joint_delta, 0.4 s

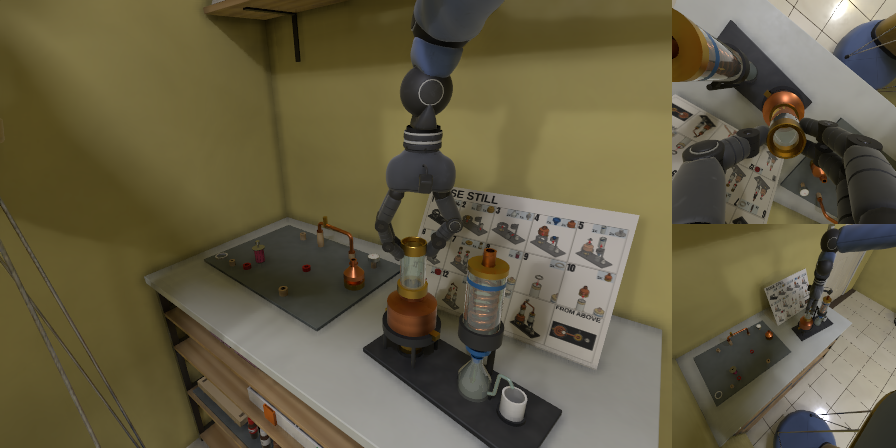R joints 69 68 -88 110 -75 -12 9, 616 -470 246, 0 3 -100, -51 86 3, 35, tips 0 -29 176, 15 28 177, -15 29 177. Torso joints 942. Base. Camera 102 -747 535, 68 62 -38, 65 -75 -5

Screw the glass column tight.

R504502504506493502504485t500523492i500481495m500482495
